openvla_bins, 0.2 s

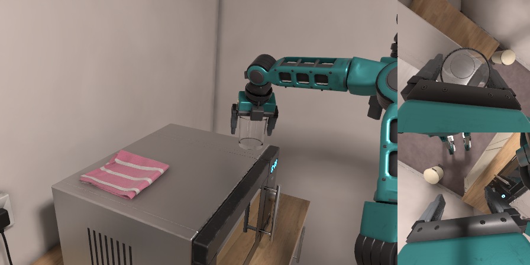R 450 -48 727, -3 93 36, -95 8 -29, 94. L 154 -10 915, -1 68 73, 100 4 -3, 94. Camera 656, 3 -93 -36

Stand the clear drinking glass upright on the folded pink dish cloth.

128 128 128 128 128 128 255 128 128 128 128 128 128 146
